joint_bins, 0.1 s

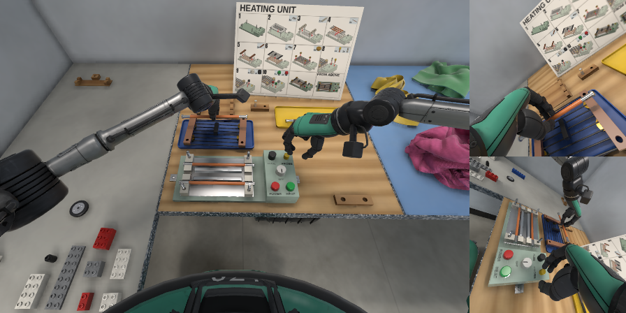R joints 91 67 -111 114 89 -33 -16, 428 -168 907, 0 0 -100, 52 86 0, 22, tips 15 28 125, 23 66 125, 7 65 125, -10 40 66, -22 39 59. L joints 52 26 -64 88 18 -67 59, 588 65 886, 11 -1 -99, -99 0 -11, 3, tips 15 -38 124, 24 -56 125, 7 -56 126, -10 -42 56, -22 -42 51. Torso joints 317. Base. Head 0 52. Camera 99 0 1362, 57 0 -82, 0 -100 0

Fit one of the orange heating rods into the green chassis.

128 128 128 128 128 128 128 58 128 128 128 128 128 128 128 128 128 128 128 128 128 128 128 123 134 127 143 128 119 134 0 128 128 128 128 128 128 128 128 128 128 128 128 128 128 128 128 128 128 128 128 128
